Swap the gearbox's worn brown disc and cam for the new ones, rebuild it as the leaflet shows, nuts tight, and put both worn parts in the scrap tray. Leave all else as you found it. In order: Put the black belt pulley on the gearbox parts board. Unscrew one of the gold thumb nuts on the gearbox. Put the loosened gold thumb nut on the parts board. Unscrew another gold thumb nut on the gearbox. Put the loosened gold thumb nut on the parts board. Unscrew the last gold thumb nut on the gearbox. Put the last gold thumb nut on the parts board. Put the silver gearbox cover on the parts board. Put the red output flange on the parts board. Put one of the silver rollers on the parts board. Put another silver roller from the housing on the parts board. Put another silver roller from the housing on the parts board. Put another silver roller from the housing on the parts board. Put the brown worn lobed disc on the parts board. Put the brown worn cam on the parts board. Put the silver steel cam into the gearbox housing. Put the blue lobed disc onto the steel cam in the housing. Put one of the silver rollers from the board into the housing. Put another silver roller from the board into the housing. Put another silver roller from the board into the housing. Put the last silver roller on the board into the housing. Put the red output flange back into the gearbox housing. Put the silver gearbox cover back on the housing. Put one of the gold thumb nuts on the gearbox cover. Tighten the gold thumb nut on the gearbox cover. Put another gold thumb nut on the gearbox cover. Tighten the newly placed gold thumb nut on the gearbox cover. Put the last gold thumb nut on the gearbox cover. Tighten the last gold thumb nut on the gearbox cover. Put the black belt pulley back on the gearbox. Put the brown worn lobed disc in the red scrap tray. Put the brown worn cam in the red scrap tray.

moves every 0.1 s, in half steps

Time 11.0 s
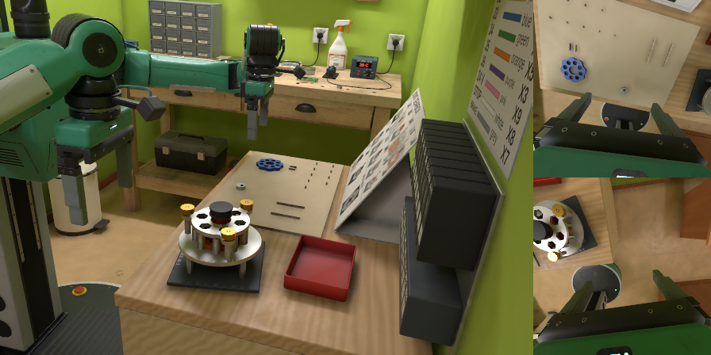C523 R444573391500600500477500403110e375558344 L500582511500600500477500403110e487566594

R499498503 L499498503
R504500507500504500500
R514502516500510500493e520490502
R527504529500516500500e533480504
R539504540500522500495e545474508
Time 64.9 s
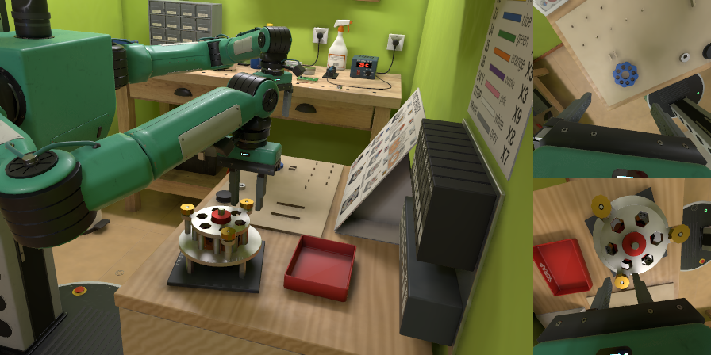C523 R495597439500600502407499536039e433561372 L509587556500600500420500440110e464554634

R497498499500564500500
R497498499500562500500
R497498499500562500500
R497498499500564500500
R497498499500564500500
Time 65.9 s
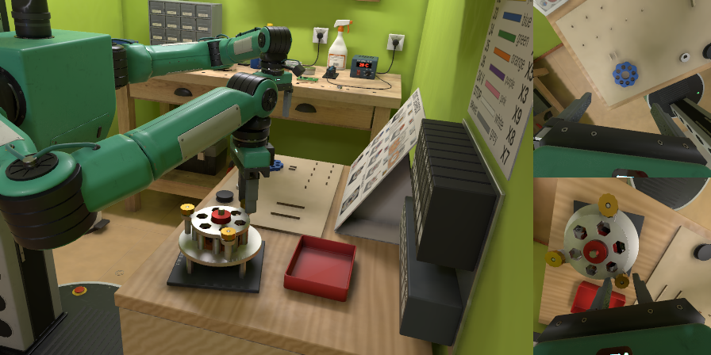C523 R495597439501600501471499596039e432562372 L509587556500600500420500440110e464554634

hold
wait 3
R497498499499500498494
hold
R497498499500500500494
hold
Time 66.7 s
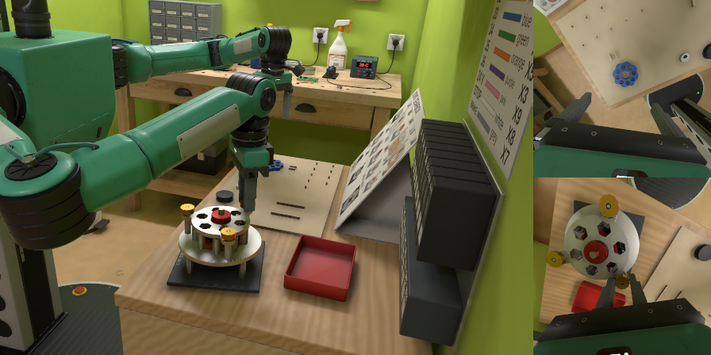C523 R495597439501600501471500596027e432562372 L509587556500600500420500440110e464554634

R498498501500500500494
hold
hold
hold
R497498499500500500494
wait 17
R498498501500494500500
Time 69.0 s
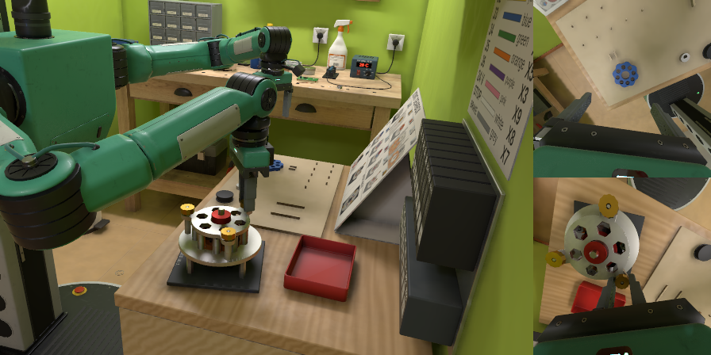C523 R495597439501600501471499596025e432562372 L509587556500600500420500440110e464554634

R498498501500464500500
R498498501500434500500
R497498499500420500500
R497498499500418500500
R497498499499418498500
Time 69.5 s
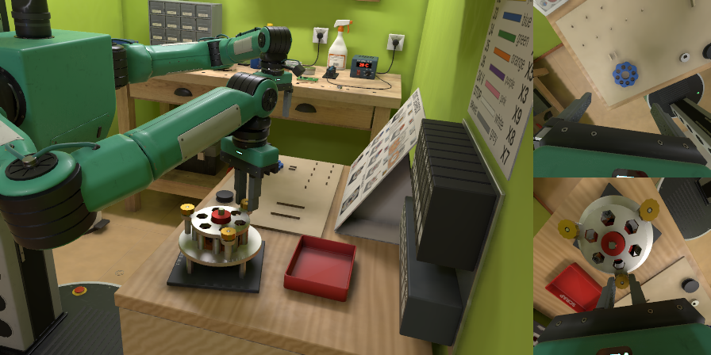C523 R495597439500600501426499567025e432562372 L509587556500600500420500440110e464554634

R498498501499418498500
R498498501500420500500
R498498501500420500500
R498498501500418500500
R498498501500418500500
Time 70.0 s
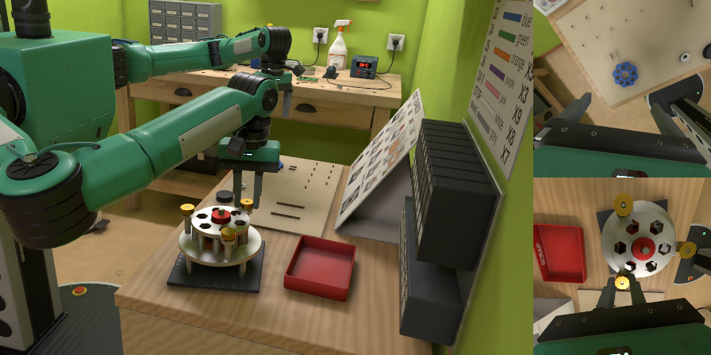C523 R495597439500600501400500499025e433562372 L509587556500600500420500440110e464554634

R497498499500418500500
R497498499500418500500
R497498499500418500500
R497498499500418500500
R498498501500418500500
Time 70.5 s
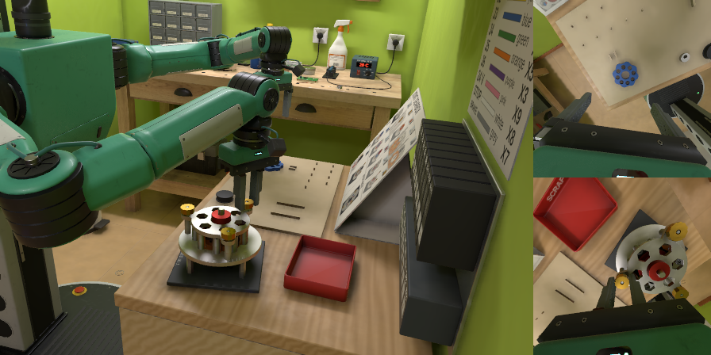C523 R495597439499600501428500431025e433561373 L509587556500600500420500440110e464554634

R498498501500420500500
R498498501500420500500
R497498499500418500500
R497498499500418500500
R497498499500418500500
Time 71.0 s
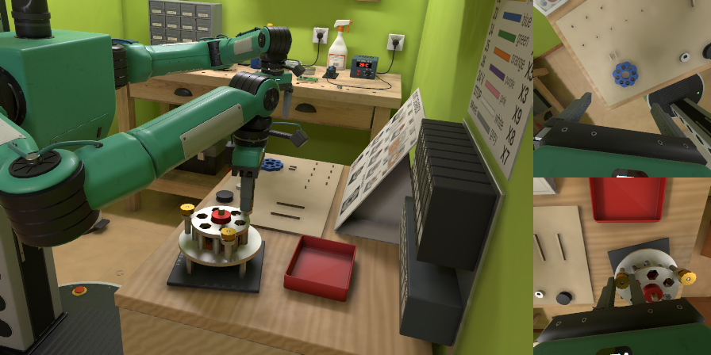C523 R495597439499600500494500400025e433561373 L509587556500600500420500440110e464554634

R497498499500426500500
R497498499500454500500
hold
hold
R497498499500500500500
hold
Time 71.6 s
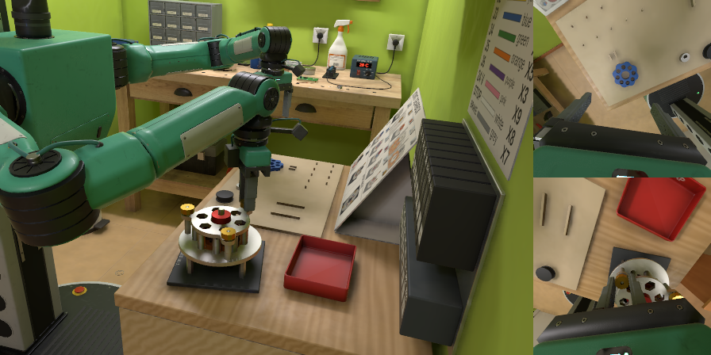C523 R495597439499600500529500404025e433561373 L509587556500600500420500440110e464554634

Re500492500
R497496499
R497498499
hold
hold
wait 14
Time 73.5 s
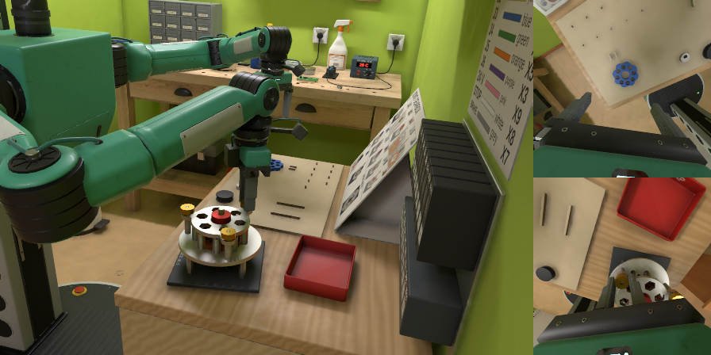C523 R495597439499600500529500404025e433560373 L509587556500600500420500440110e464554634

R497498499500500500515
R497498499500500500514
hold
hold
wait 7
R498498501500508500500
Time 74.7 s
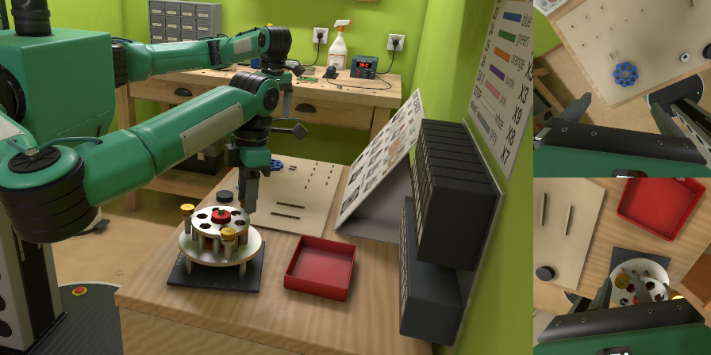C523 R495597439499600500528500404039e433560373 L509587556500600500420500440110e464554634

R498498501500530500500
R497498499500552500500
R497500499500562500500
R497500499500564500500
R498498501500564500500
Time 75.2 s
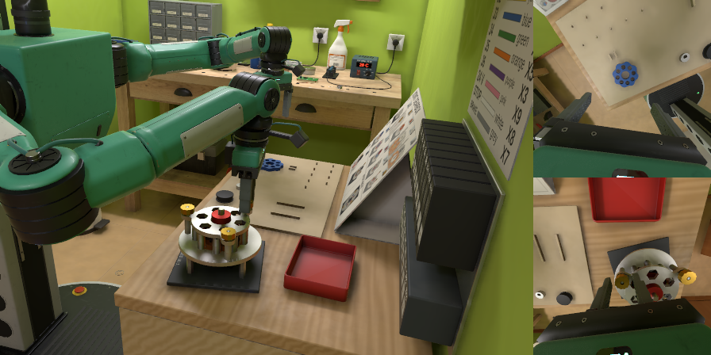C523 R495597439498600500480500402039e433560373 L509587556500600500420500440110e464554634

R498498501500564500500
R497498499500562500500
R497498499500562500500
R497498499500564500500
R497498499499564498500
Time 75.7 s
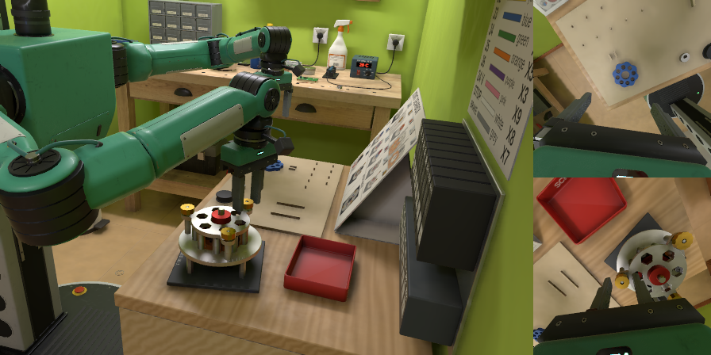C523 R495597439498600501429499429039e433561373 L509587556500600500420500440110e464554634

R497498499499562498500
R496498499502562499500
R498498501502564499500
R498498501500564500500
R498498501500562500500
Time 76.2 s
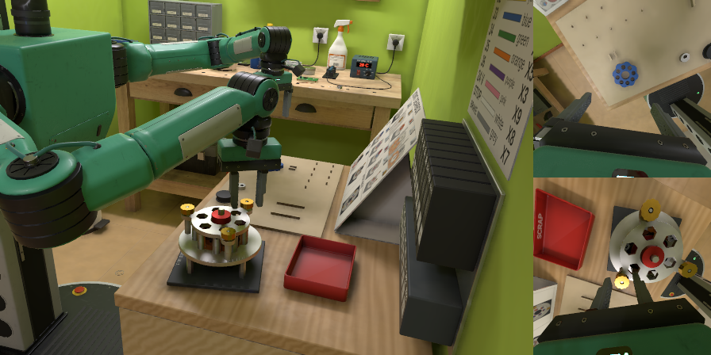C523 R495597439499600501402500480039e433561372 L509587556500600500420500440110e464554634

R497500499500562500500
R497500499500564500500
R497498499500564500500
R497498499500562500500
R497498499500562500500
